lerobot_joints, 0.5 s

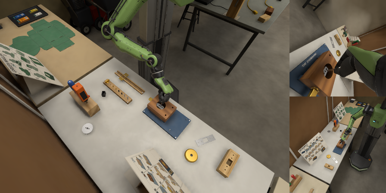R joints -28 38 119 -46 10, 382 -352 121, 20 -41 -89, 96 25 10, 0, tips 16 40 124, 17 52 125, 6 44 66, -10 42 59. Torso joints 891. Base. Camera 651 -679 806, -43 33 -84, 60 80 1
{"j1.pos": -27.8, "j2.pos": 38.3, "j3.pos": 119.1, "j4.pos": -46.0, "j5.pos": 10.2, "grip.pos": 0, "thumb_x.pos": 15.9, "thumb_y.pos": 40.1, "thumb_z.pos": 123.7, "index_x.pos": 16.7, "index_y.pos": 52.3, "index_z.pos": 125.5, "middle_x.pos": 6.1, "middle_y.pos": 43.8, "middle_z.pos": 66.0, "ring_x.pos": -9.7, "ring_y.pos": 42.1, "ring_z.pos": 58.8, "t1.pos": 891.4, "forward.pos": 0.0, "left.pos": 0.0, "turn_left.pos": 0.0}

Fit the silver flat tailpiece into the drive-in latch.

{"j1.pos": -27.5, "j2.pos": 37.2, "j3.pos": 117.5, "j4.pos": -44.7, "j5.pos": 9.1, "grip.pos": 0, "thumb_x.pos": 16.6, "thumb_y.pos": 44.9, "thumb_z.pos": 122.2, "index_x.pos": 17.5, "index_y.pos": 47.2, "index_z.pos": 123.7, "middle_x.pos": 6.0, "middle_y.pos": 43.8, "middle_z.pos": 66.7, "ring_x.pos": -9.7, "ring_y.pos": 42.1, "ring_z.pos": 58.8, "t1.pos": 891.4, "forward.pos": 0.0, "left.pos": 0.0, "turn_left.pos": 0.0}
